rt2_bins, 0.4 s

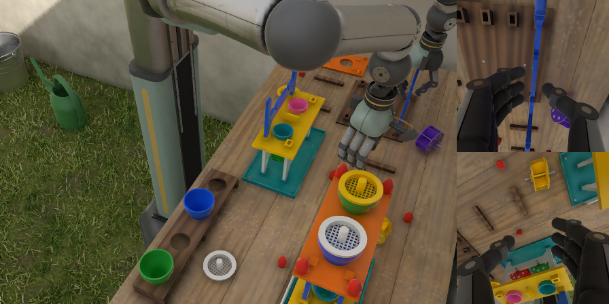R 488 -141 208, 0 0 -100, -35 -94 1, 52, tips 0 -35 145, 23 35 147, 0 35 147, -23 35 147. L 544 272 111, -5 0 -100, 100 -1 -5, 24, tips 0 22 145, 23 -20 146, 0 -20 146, -23 -20 146. Base. Camera 530 -895 943, -31 62 -72, 90 44 -1

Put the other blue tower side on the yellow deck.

0 168 110 125 128 128 128 148 128 128 128 128 128 128 128 128 128 128 128 128 128 128 128 128 128 128 206 128 128 128 128 128 128 128 128 128 128 128 128 128 128 128
